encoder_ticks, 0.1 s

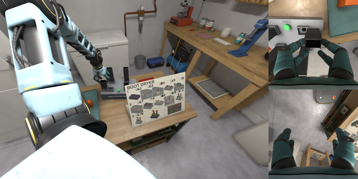R joints -11 131 25 120 -50 79 129, 382 -260 383, 0 0 -100, 0 100 0, 112, tips 19 -66 131, 19 66 131, -19 66 131, -19 -66 131. L joints -24 138 -38 100 -27 27 104, 356 584 183, 11 13 -99, -70 71 1, 36, tips 19 26 131, 19 -27 131, -19 -21 130, -19 21 130. Torso joints 775. Base. Head 42 48. Camera 111 54 673, 49 45 -74, 67 -74 0
1925,3544,2335,3410,1484,2942,3516,112,19,-66,131,19,66,131,-19,66,131,-19,-66,131,1772,3621,1614,3184,1741,2355,3229,36,19,26,131,19,-27,131,-19,-21,130,-19,21,130,775,0,0,2048,2527,2595

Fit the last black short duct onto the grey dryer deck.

1927,3543,2334,3411,1485,2942,3516,112,19,-66,131,19,66,131,-19,66,131,-19,-66,131,1711,3632,1685,3176,1731,2344,3285,20,19,18,129,19,-15,128,-19,-15,128,-19,15,128,775,0,0,2048,2526,2595
